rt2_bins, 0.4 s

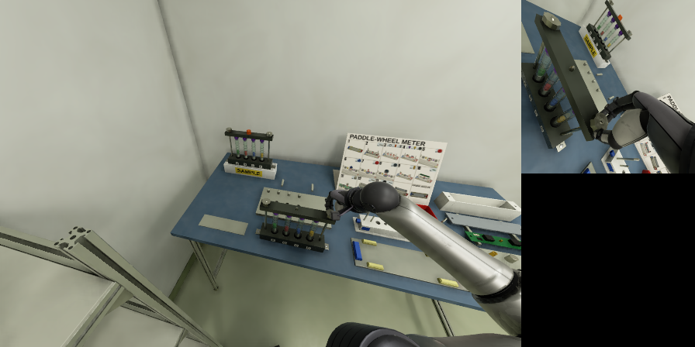R 352 -390 1056, 1 0 -100, 96 -29 1, 21, tips 10 21 104, 19 56 105, 6 53 105, -8 36 47. Base. Head -24 40. Camera 126 -40 1511, 70 -31 -64, -41 -91 0

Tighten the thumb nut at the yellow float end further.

0 127 126 128 128 127 115 241 129 128 127 128 127 128 128 128 128 128 128 128 128 128 128 128 128
